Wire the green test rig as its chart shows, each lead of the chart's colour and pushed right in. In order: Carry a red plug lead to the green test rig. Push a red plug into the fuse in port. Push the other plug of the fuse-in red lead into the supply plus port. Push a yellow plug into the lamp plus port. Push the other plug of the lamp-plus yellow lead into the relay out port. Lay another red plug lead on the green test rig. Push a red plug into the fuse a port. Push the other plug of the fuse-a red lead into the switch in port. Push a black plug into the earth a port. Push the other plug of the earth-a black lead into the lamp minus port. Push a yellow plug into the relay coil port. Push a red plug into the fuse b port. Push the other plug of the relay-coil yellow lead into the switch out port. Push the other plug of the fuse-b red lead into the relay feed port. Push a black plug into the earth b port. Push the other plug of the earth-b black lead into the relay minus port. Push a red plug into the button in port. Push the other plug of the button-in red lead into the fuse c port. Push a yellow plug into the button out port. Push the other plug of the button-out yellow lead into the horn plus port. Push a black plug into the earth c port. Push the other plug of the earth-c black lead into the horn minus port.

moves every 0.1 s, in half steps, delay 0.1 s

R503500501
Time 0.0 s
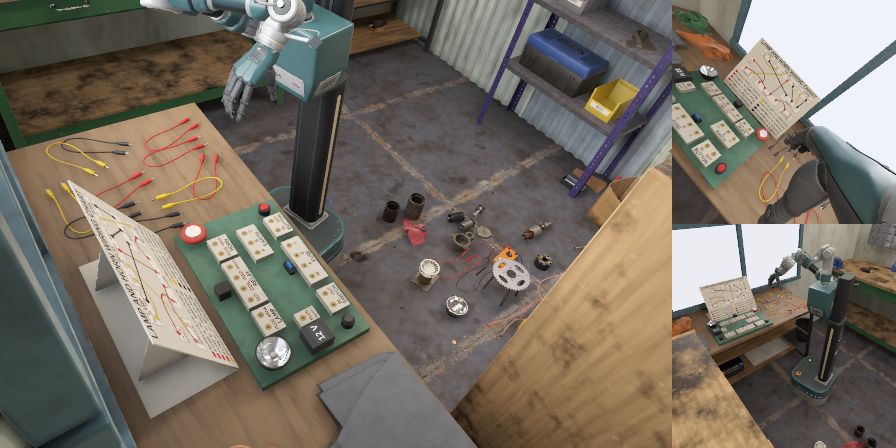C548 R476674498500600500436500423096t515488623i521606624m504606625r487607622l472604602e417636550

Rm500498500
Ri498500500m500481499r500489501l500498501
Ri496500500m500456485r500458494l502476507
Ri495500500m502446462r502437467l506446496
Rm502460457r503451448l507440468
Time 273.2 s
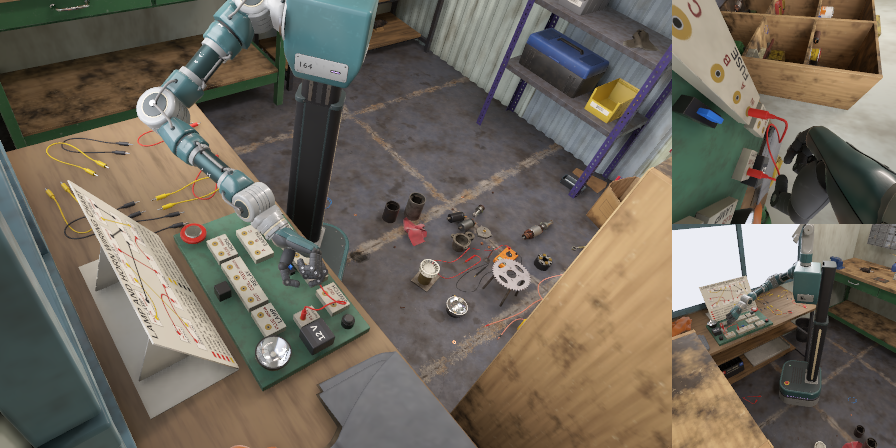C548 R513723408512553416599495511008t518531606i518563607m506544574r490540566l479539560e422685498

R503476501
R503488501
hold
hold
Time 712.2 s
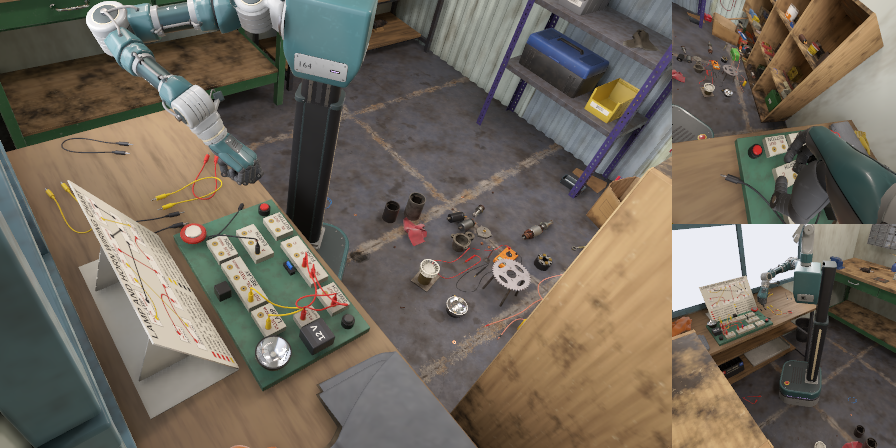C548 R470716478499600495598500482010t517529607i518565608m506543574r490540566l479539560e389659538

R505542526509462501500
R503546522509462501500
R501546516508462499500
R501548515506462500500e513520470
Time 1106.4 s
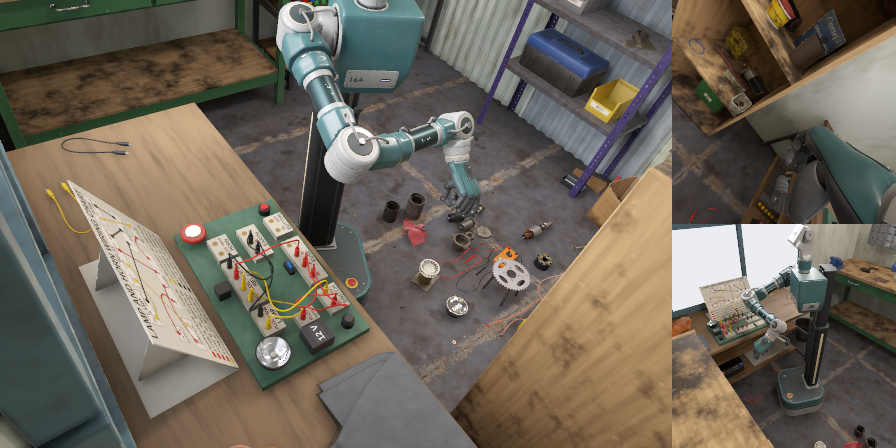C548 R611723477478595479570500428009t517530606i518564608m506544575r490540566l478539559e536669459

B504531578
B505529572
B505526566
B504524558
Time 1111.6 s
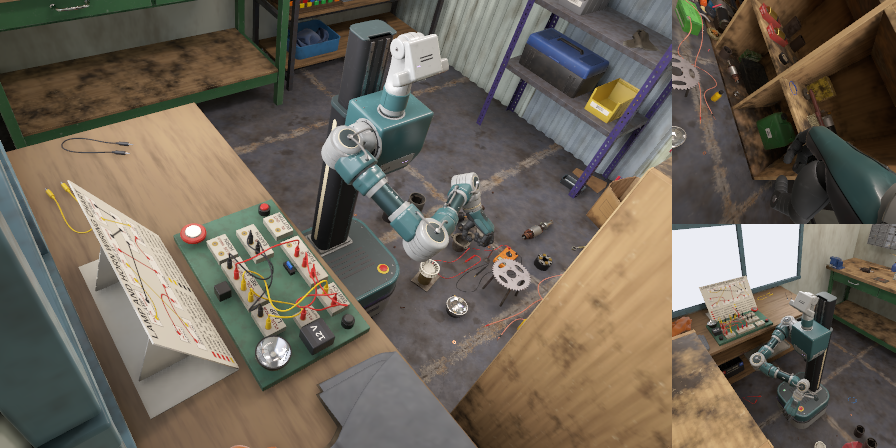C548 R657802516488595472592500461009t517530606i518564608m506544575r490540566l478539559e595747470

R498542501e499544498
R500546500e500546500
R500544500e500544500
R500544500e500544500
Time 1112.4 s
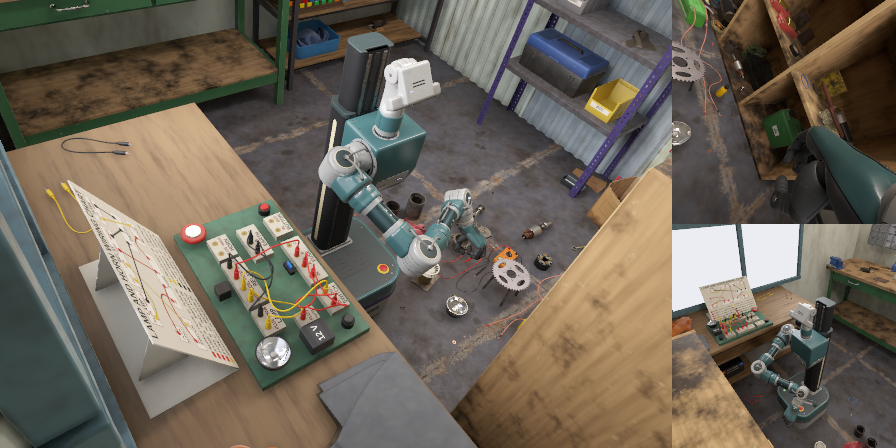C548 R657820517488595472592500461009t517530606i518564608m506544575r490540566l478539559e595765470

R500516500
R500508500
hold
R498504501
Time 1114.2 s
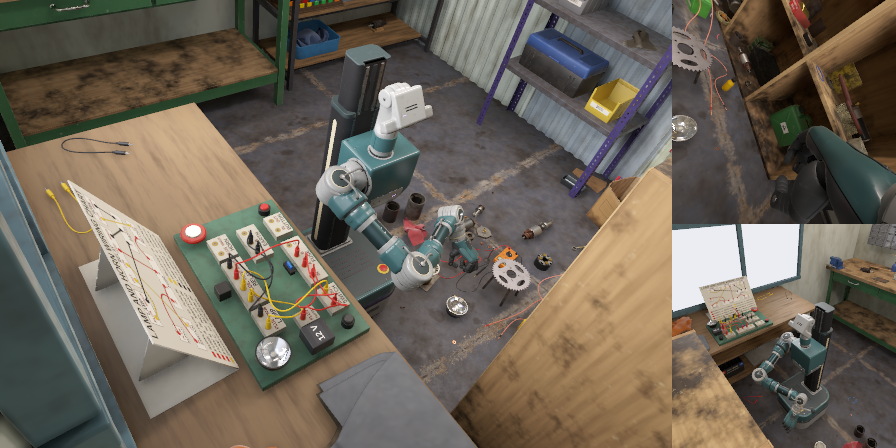C548 R657839516488595472592500461009t517530606i518564608m506544575r490540566l478539559e595785470

R498540501e500542500
R499540503e500542500
R499542503e500542500
R500542500e500542500
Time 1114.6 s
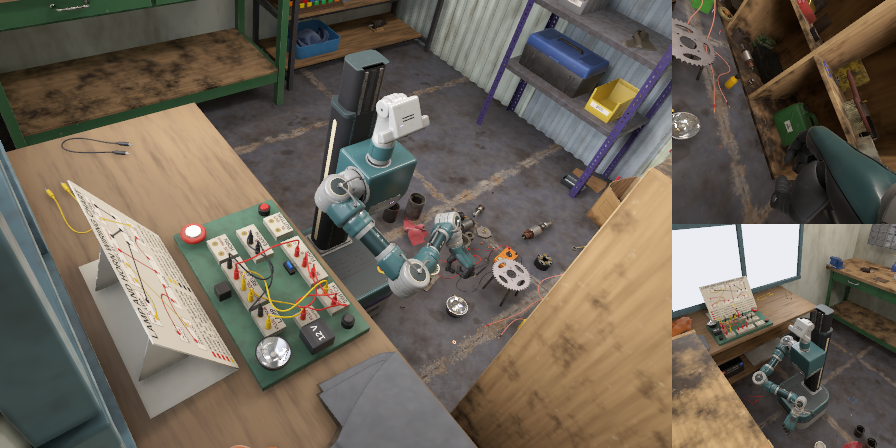C548 R657849517488595472592500461009t517530606i518564608m506544575r490540566l478539559e595796470

R500540500e500542500
R500542500e500542500
R501544502e500544500
R500544500e500546500
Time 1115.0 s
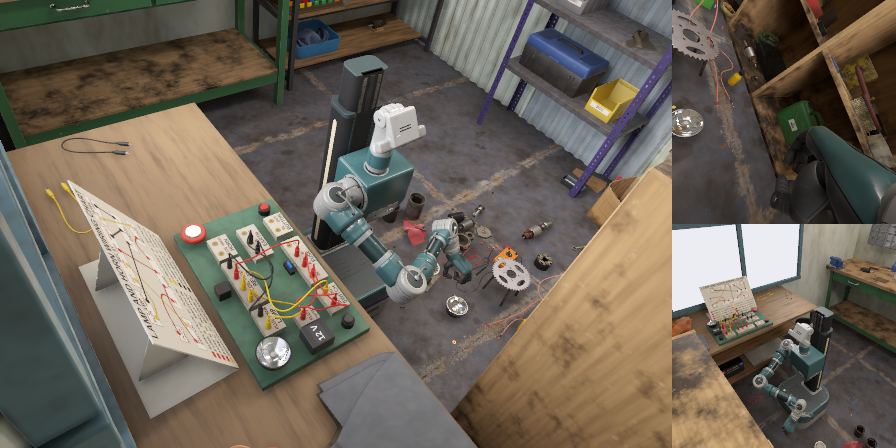C548 R657856516488595472592500461009t517530606i518564608m506544575r490540566l478539559e595802470

R498544501e500546500
R498542501e499544498
R500544500e500546500
R500546500e500548500
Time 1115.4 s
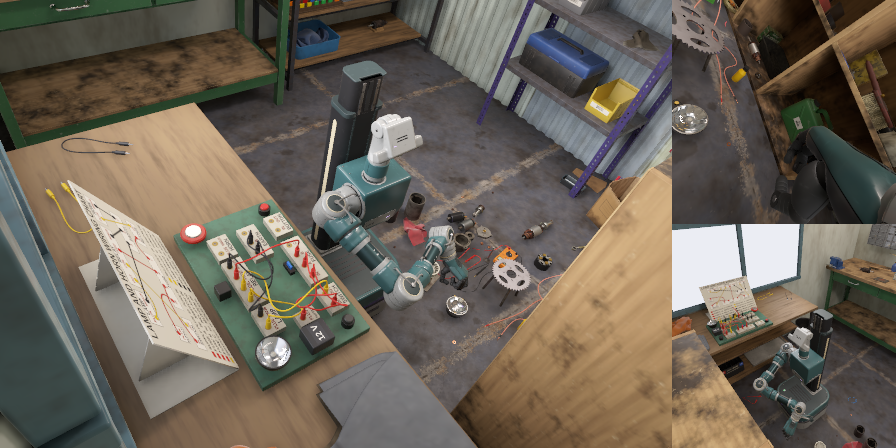C548 R657866516488595472592500461009t517530606i518564608m506544575r490540566l478539559e595811470

R500548500e500548500
R498542501e500544500
R500532500e502538499
R501520502e502528499
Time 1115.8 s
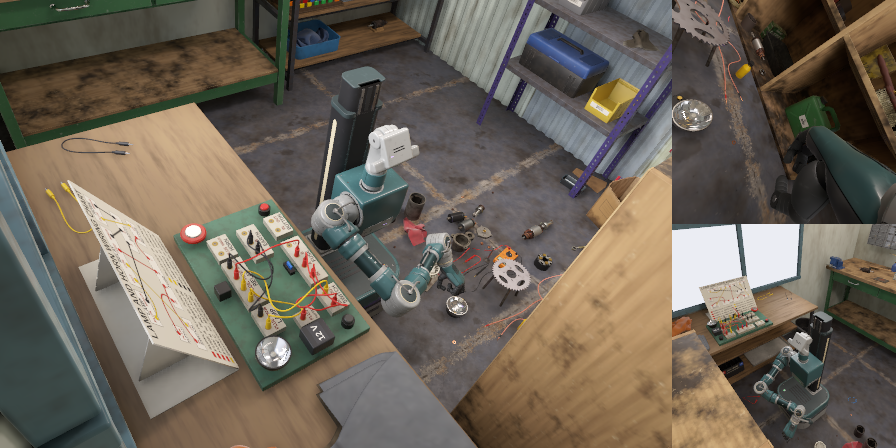C548 R657875516488595472592500461009t517530606i518564608m506544575r490540566l478539559e595821470

R501510502
hold
hold
hold
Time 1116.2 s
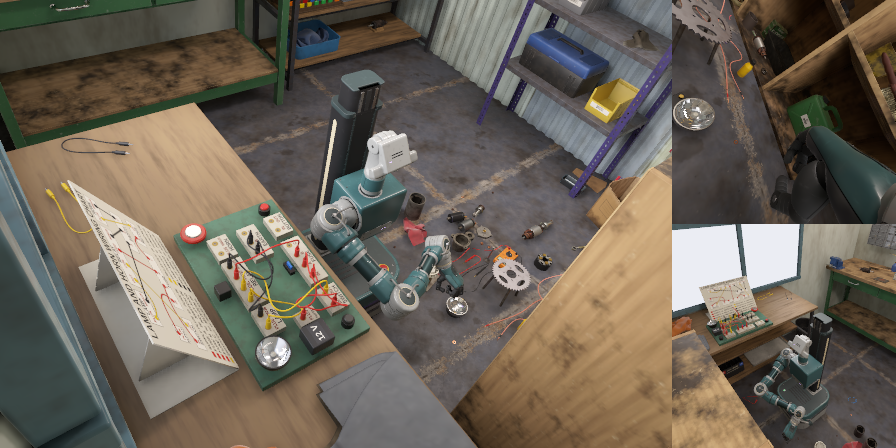C548 R657878517488595472592500461009t517530606i518564608m506544575r490540566l478539559e595824470

hold
R490502491502496499500e481516487
R482504479506492500500e459532474
R468508462511484501500e428546455
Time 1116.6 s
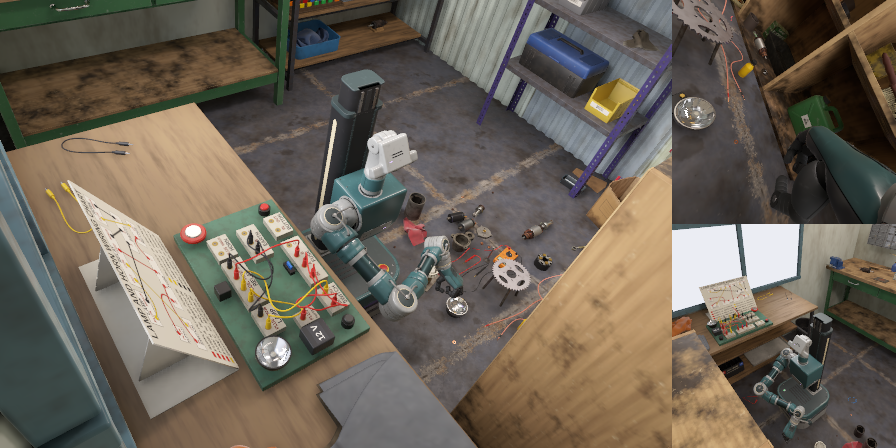C548 R656878515489596473593501463009t517530606i518564608m506544575r490540566l478539559e591827467

R459510448513478500500
R446514436515476499500
R441516433517474501500
R439520434520472502500
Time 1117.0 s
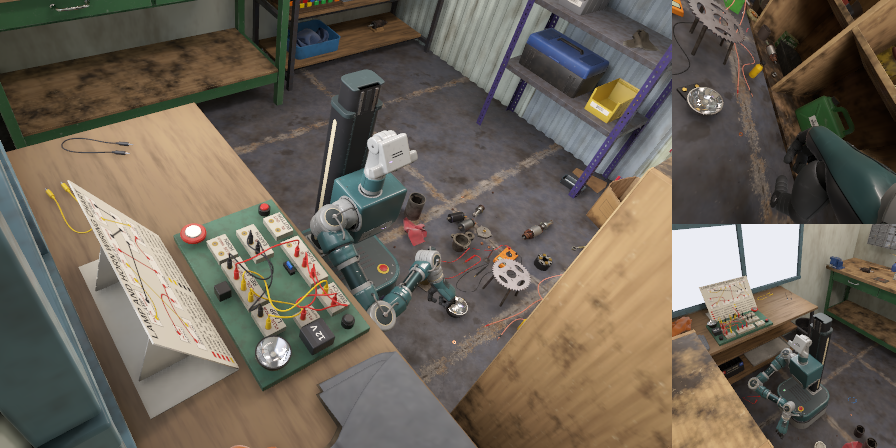C548 R647880505492598480597504477009t517530606i518564608m506544575r490540566l478539559e577831457

R443520437519472500500
R441520438519472500500
R440520436519472500500
R438520437520472502500
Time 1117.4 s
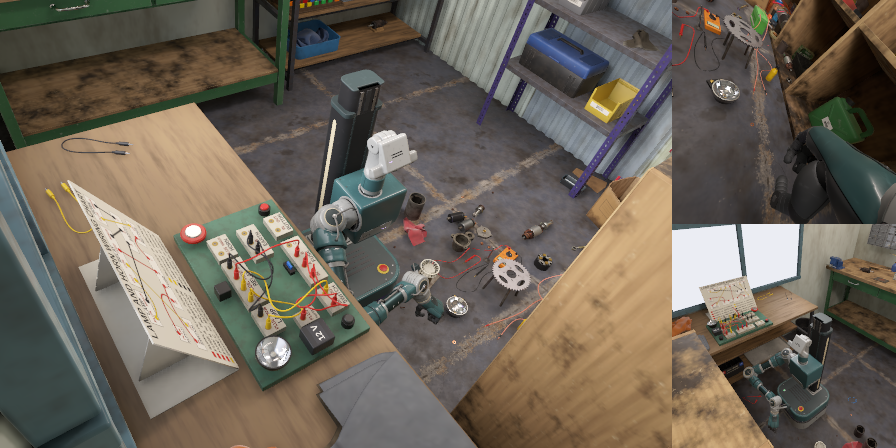C548 R635884492494600492600506498009t517530606i518564608m506544575r490540566l478539559e552828445

R440520440518472502500
R442522442517472501500
R443526443519472500500
R443526443519472500500
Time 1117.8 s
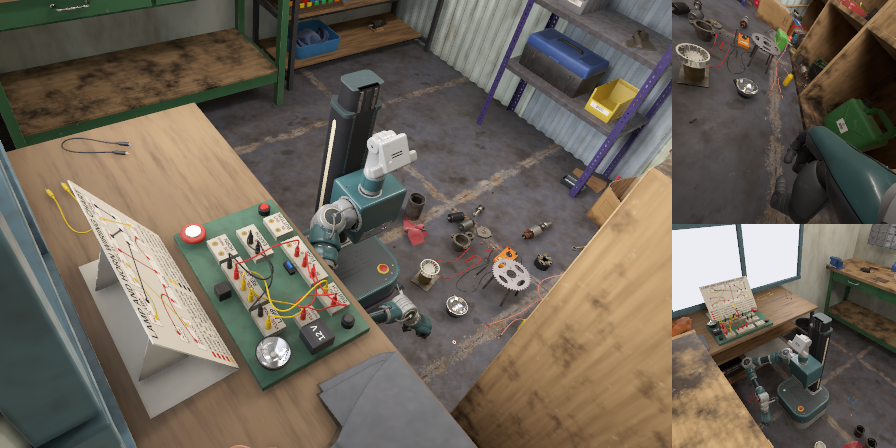C548 R623889480494600504598505519009t517530606i518564608m506544575r490540566l478539559e531821441

R445522443519472500500
R445522443517472501500
R446524447518472502500
R441526452516474503500
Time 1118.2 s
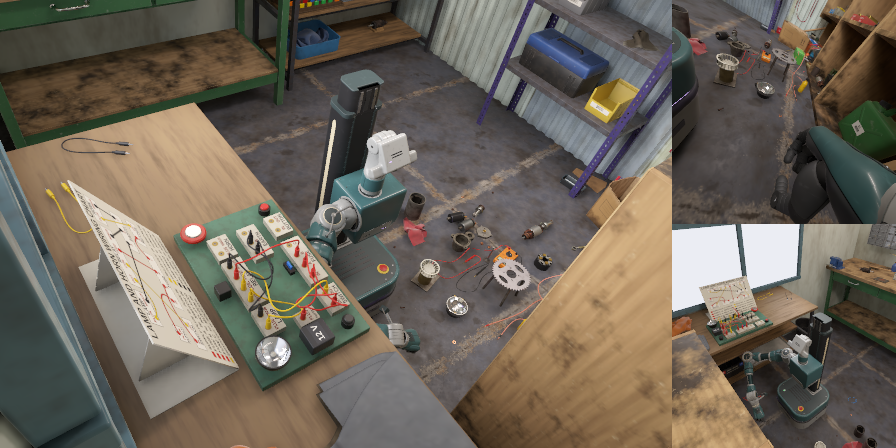C548 R611894469492599515593502538009t517530606i518564608m506544575r490540566l478539559e519816441

R438522456513476506500e475512508
R431524460511478507500
R427526466509478508500
R418528471509478508500
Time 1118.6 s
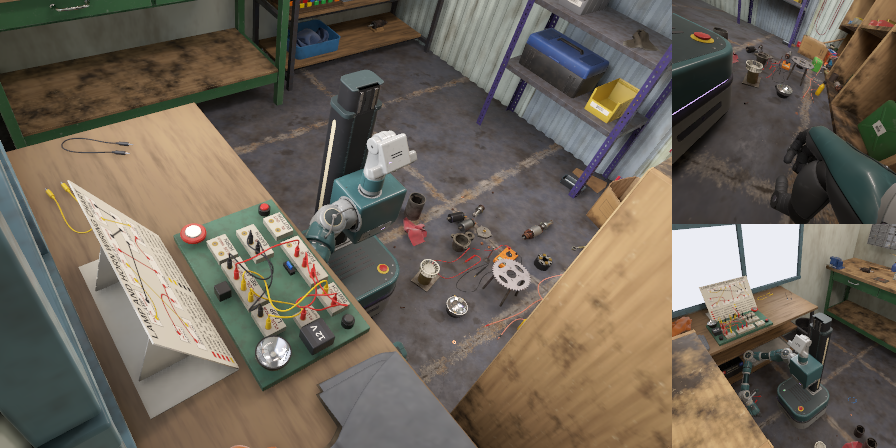C548 R598899460486596523585501552009t517530606i518564608m506544575r490540566l478539559e513819443

R413528473510478509500e479502507
R411530473510478509500
R411532473508478510500
R410536478508480510500
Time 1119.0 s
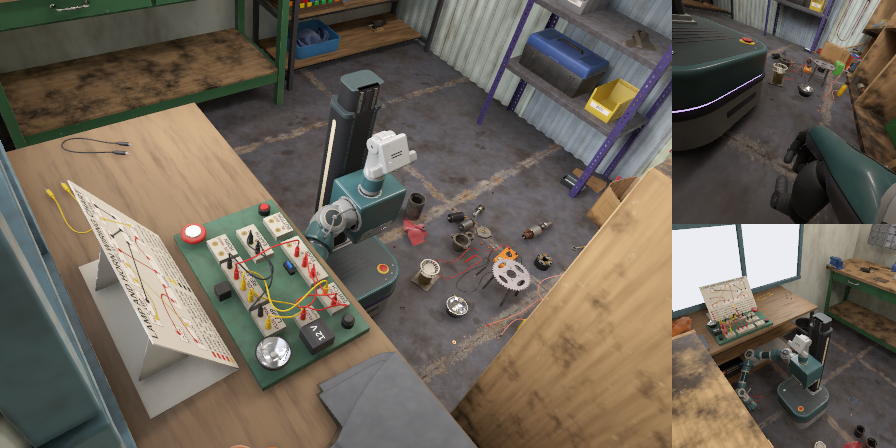C548 R579905454477594526576501565009t517530606i518564608m506544575r490540566l478539559e508820445

R411536480509480508500
R414538483509478508500e498510505
R420538481509478508500
R427542483507482508500
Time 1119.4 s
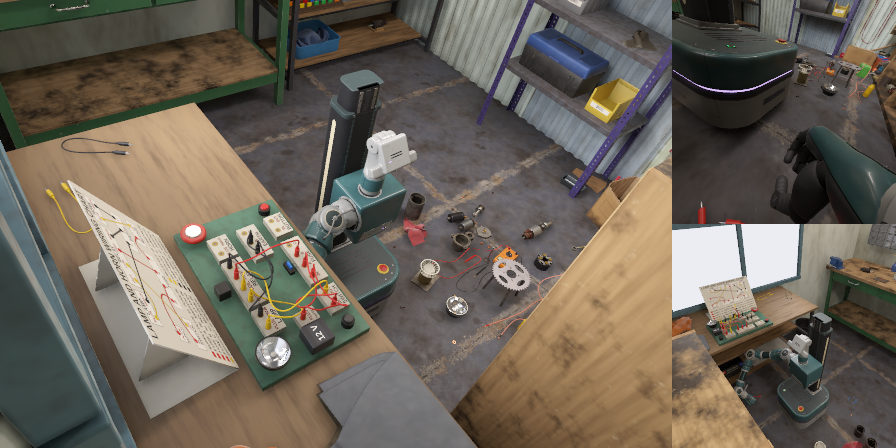C548 R561912450468591528566500576009t517530606i518564608m506544575r490540566l478539559e505822446

R433546483504488507500
R444554485501492504500
R456558488
R466550495
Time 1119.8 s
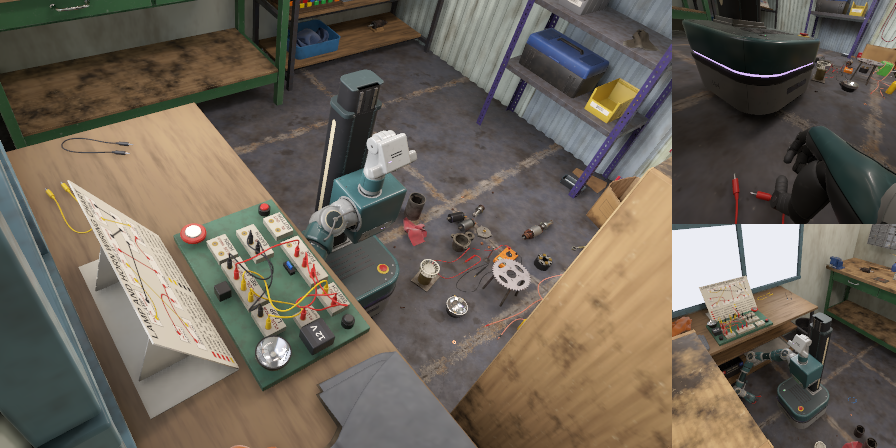C548 R548923447463588528559500581009t517530606i518564608m506544575r490540566l478539559e506827448

R478534499
R489516499
hold
hold
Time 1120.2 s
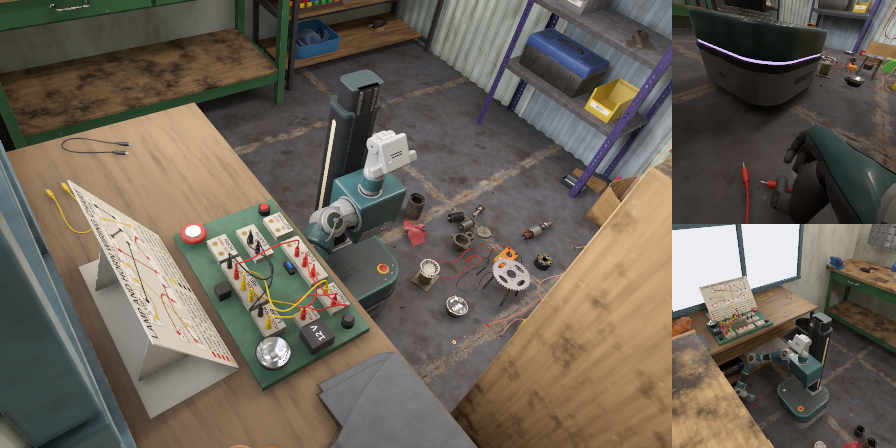C548 R544929446462588528559500581009t517530606i518564608m506544575r490540566l478539559e508831449

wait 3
R503504501
R503512501e514506497
R501528504
R501542504500498500500
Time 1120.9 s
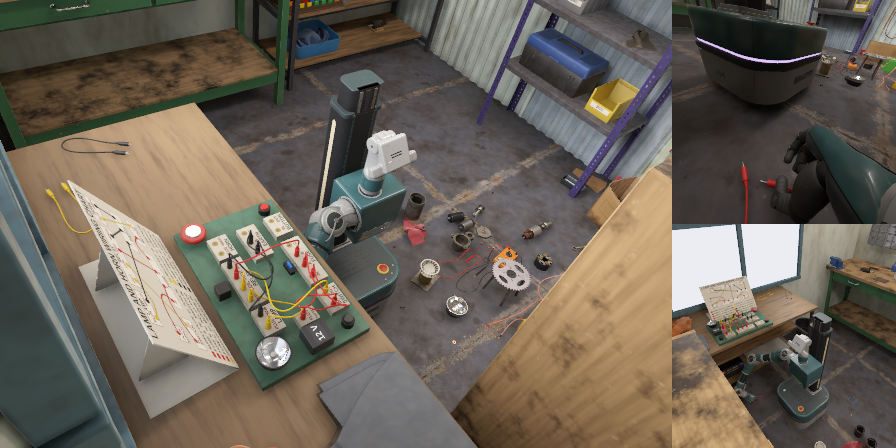C548 R544930446462588528559500581009t517530606i518564608m506544575r490540566l478539559e509832449

R501552508
R501550508501498502500
R498536505
R499520503500498500500
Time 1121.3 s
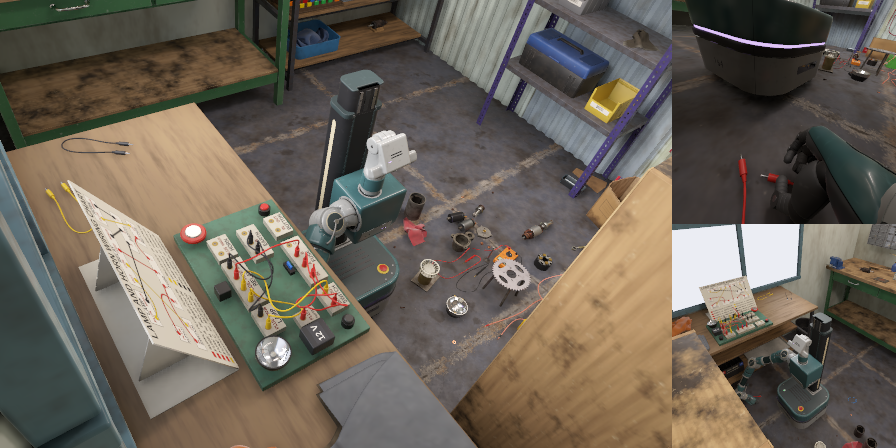C548 R544940447462588528559500581009t517530606i518564608m506544575r490540566l478539559e515838451

R498508501
hold
hold
hold
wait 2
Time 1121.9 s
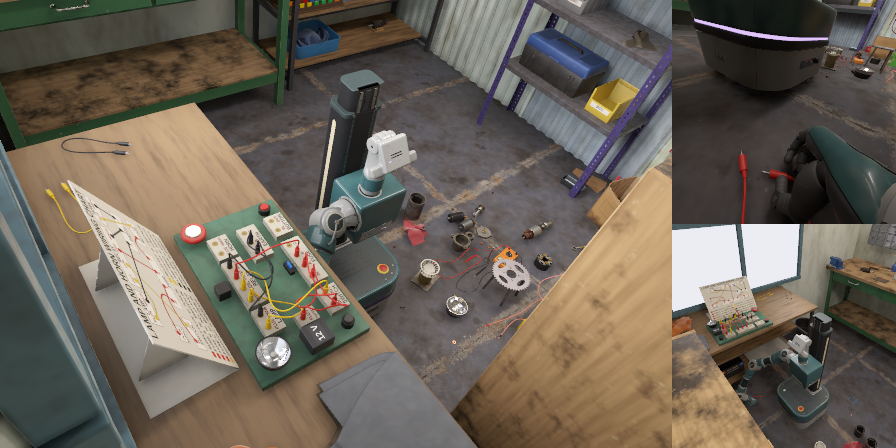C548 R544943448461588528558500582009t517530606i518564608m506544575r490540566l478539559e517841452

hold
hold
R500498500
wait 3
R497502499
R496506499497498499500
R496508499
R497506499
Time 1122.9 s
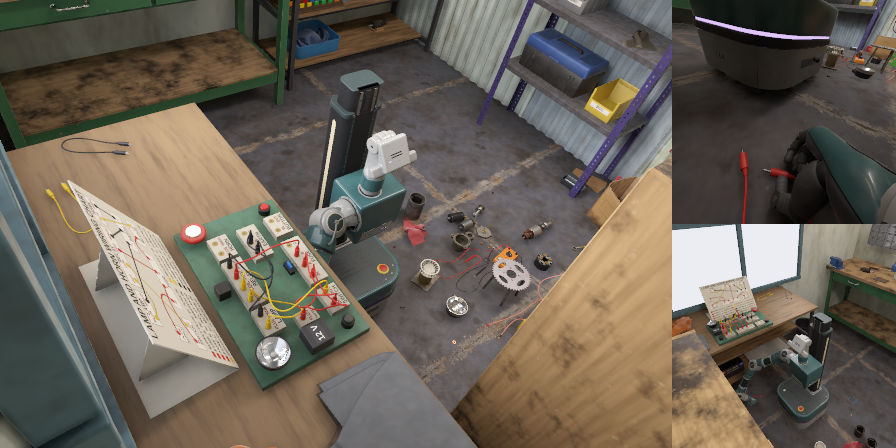C548 R543944447462588527557500582009t517530606i518564608m506544575r490540566l478539559e517841452

R499508498500498500500
R500508500
R501510502
R501508502
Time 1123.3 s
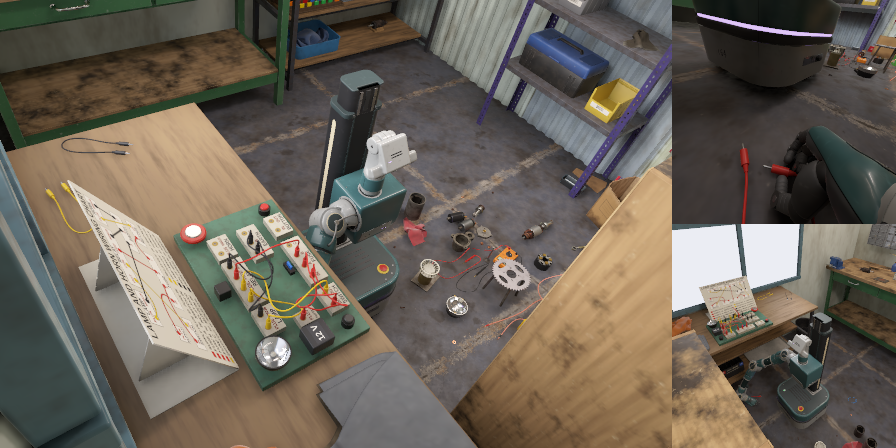C548 R543945447461588526557500582009t517530606i518564608m506544575r490540566l478539559e518842452

hold
R497500499
R497500499
R497502499
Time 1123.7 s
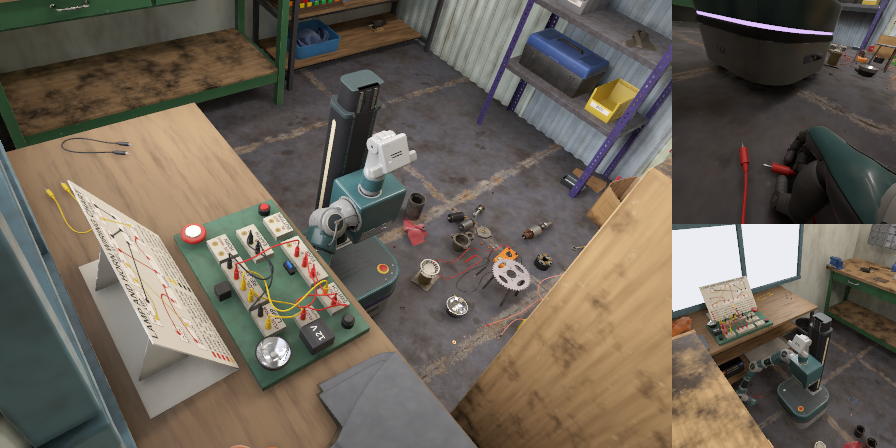C548 R543947447461588526556500583009t517530606i518564608m506544575r490540566l478539559e519844453

R500502500
R500498500
hold
hold
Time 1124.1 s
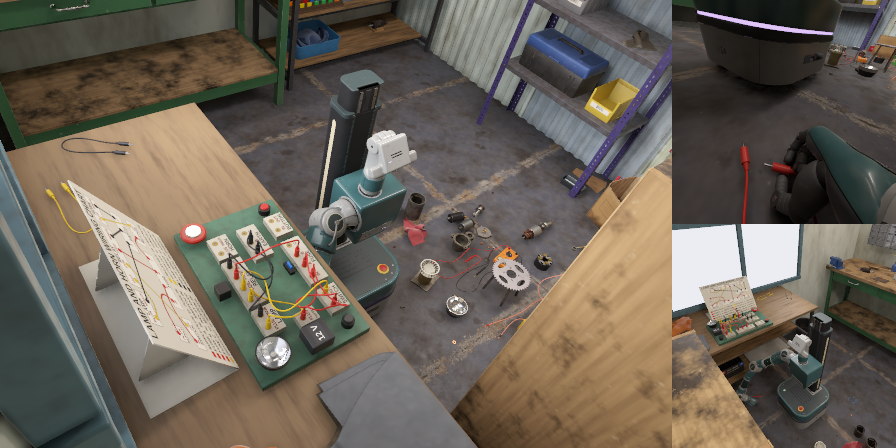C548 R543947447462588526556500583009t517530606i518564608m506544575r490540566l478539559e519844453

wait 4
Rt500505500i501495500
hold
Ri501495500
Ri500495500
Rt500501500i500495500
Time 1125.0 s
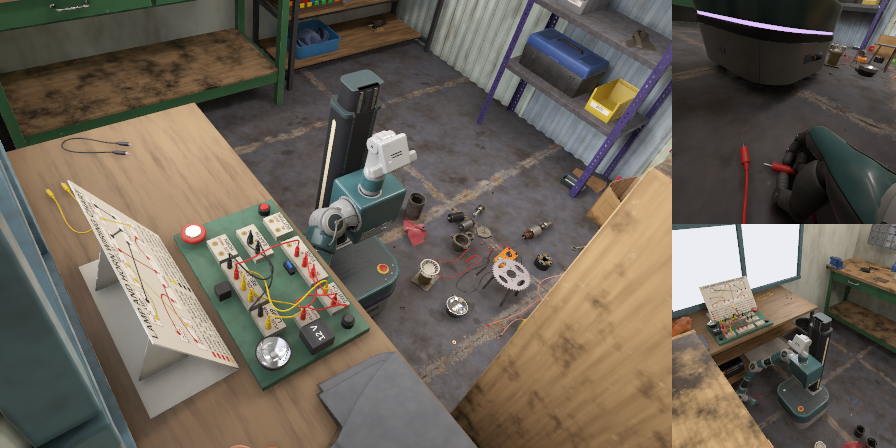C548 R543947447461588526556500583002t518534606i519560608m506544575r490540566l478539559e519844453

R498500501t500499499i500498499m500500499
R498502501t501503498i501495497m500500497r500500498l501500499
Rt501506496i502493495r500500497l501500497
Rt501507497m500500497r500500497
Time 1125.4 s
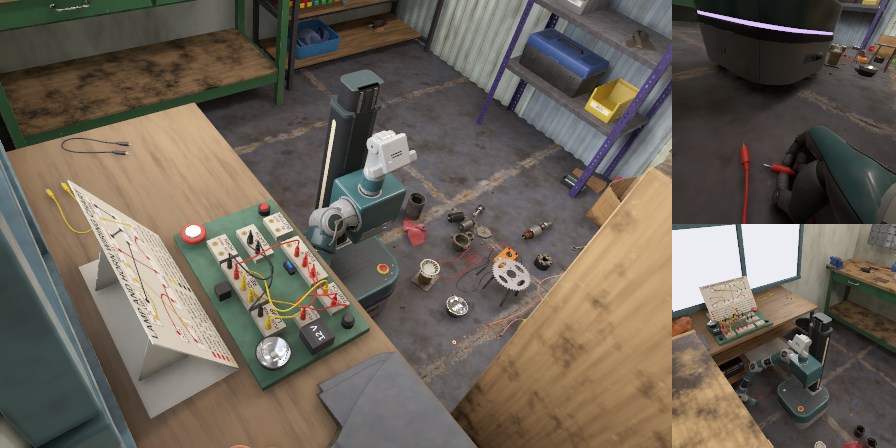C548 R543947447461588526556500583001t518534606i518557608m506544573r490540566l479539559e519844453

Rt500508496i501492496m500500497r500500497l501500497
R498500501m500500497r500500497
Rm500500497r500500497l500500498
Rt501508497m500500497r500500497l500500498
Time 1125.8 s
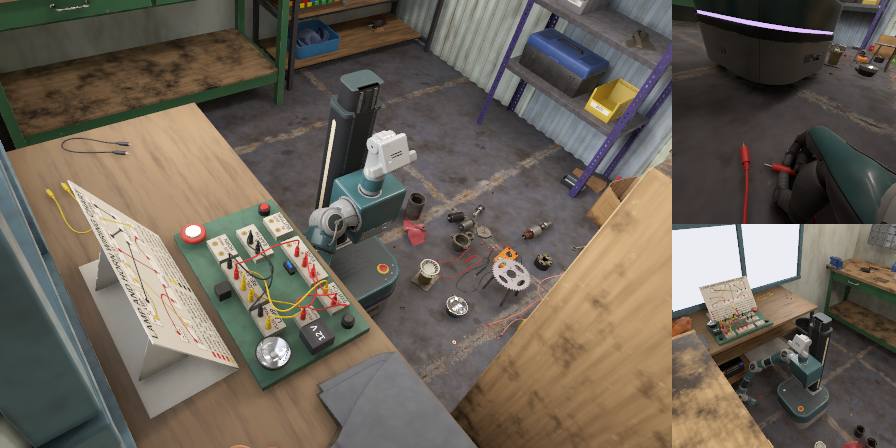C548 R543947447461588526556500583000t518535605i519556607m506544569r490540562l479539555e519844453

hold
Rm500500497r500501497l500501498
hold
Rm500500497
Rm500501498r500501499l500501499
